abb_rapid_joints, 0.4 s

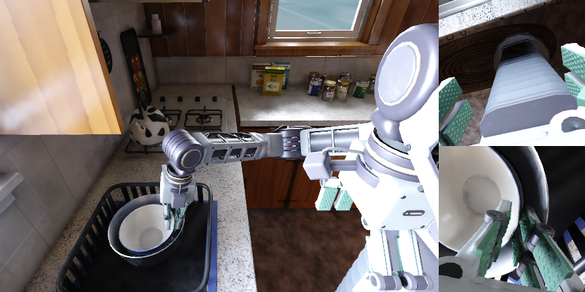R joints 54 37 -43 92 55 -100 112, 662 -226 122, 21 6 -98, -95 -24 -22, 14. L joints 100 23 -67 116 -69 110 -82, 352 -7 355, 0 0 -100, 0 -100 0, 112. Torso joints 406. Camera 530 166 643, 0 -82 -58, -100 0 0
T_ROB_R: MoveAbsJ [53.7,36.7,-42.9,92.4,55.4,-99.5,112.5], vmax, fine, tool0;
T_ROB_R: g_MoveTo 13.7;
T_ROB_L: MoveAbsJ [99.8,23.1,-66.9,115.7,-69.3,109.7,-81.9], vmax, fine, tool0;
T_ROB_L: g_MoveTo 112.0;
Set_torso [405.9];

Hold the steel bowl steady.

T_ROB_R: MoveAbsJ [57.5,38.4,-41.0,96.5,59.5,-105.5,114.8], vmax, fine, tool0;
T_ROB_R: g_MoveTo 53.8;
T_ROB_L: MoveAbsJ [99.9,23.0,-66.9,115.6,-69.2,109.7,-81.9], vmax, fine, tool0;
